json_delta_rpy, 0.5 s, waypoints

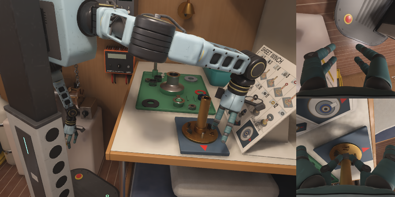R 173 -633 951, -3 15 -99, -99 -15 1, 112, tips 19 -92 115, 19 92 115, -19 15 134, -19 -14 133. L 159 201 463, -20 2 -98, -90 -40 17, 46, tips 19 31 131, 19 -31 131, -19 -31 131, -19 31 131. Base. Camera -471 -746 1358, 75 47 -47, 55 -83 5

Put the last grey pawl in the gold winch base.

{"right": {"position": {"x": -1.3, "y": -1.0, "z": -14.4}, "rotation": {"roll": -0.4, "pitch": -0.3, "yaw": -0.9}, "thumb": {"thumb_x": 0.0, "thumb_y": -0.1, "thumb_z": -0.1}, "middle": {"middle_x": 0.0, "middle_y": -8.7, "middle_z": -2.9}, "ring": {"ring_x": 0.0, "ring_y": 8.6, "ring_z": -2.6}}, "left": {"position": {"x": -0.1, "y": 0.2, "z": -0.1}, "rotation": {"roll": -0.1, "pitch": 0.1, "yaw": 0.0}, "thumb": {"thumb_x": 0.0, "thumb_y": 0.1, "thumb_z": 0.0}, "index": {"index_x": 0.0, "index_y": 0.5, "index_z": 0.5}, "middle": {"middle_x": 0.0, "middle_y": 0.5, "middle_z": 0.5}, "ring": {"ring_x": 0.0, "ring_y": 0.4, "ring_z": 0.5}}}
